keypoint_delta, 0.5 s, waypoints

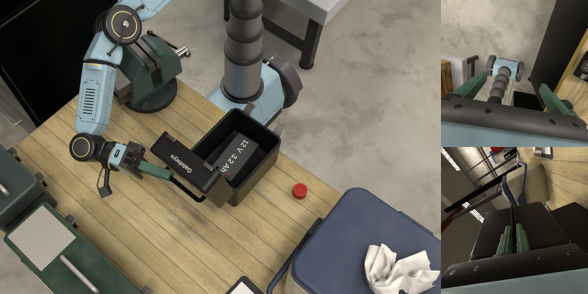R -133 932 439, 92 -7 -38, 15 97 18, 10. L 302 807 954, 0 100 0, -65 0 -76, 110. Camera 1123, -1 88 48, 100 1 0

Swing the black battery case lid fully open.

R499502499501502501500493500 L500500500
